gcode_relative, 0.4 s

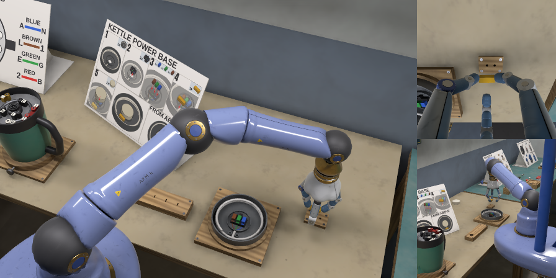R 523 -398 71, 1 0 -100, -42 -91 0, 38, tips 0 -24 147, 22 12 147, -28 17 147. Base. Camera -231 -458 1117, 60 30 -74, 45 -89 1

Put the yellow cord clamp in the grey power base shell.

G91 G1 X-32.1 Y34.9 Z14.1 A0.0 B0.4 C-0.5 S23.3
